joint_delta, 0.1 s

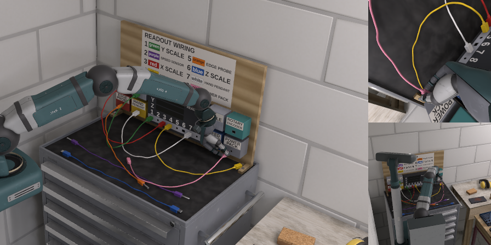R joints 25 60 54 44 -116, 716 -347 70, 27 -72 -64, 22 69 -69, 1, tips 12 28 125, 18 49 120, 5 40 64. Torso joints 732. Base. Camera -689 -1315 1118, 68 56 -48, 66 -75 6

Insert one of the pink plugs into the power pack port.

R499515468527506499t504517496i502491495m500500501 B500500500
